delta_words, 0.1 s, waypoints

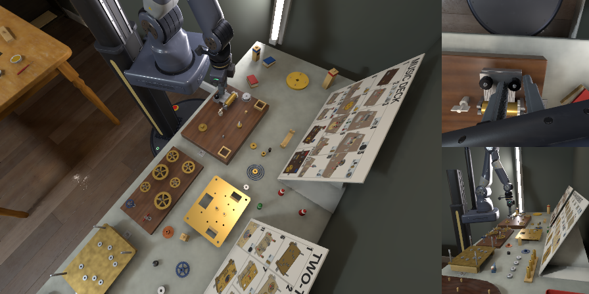R -43 656 554, 0 100 -1, 28 1 96, 25. Base. Camera 720, -7 90 42, 100 8 0

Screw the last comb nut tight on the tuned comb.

R right 1 near 1 ccw 38
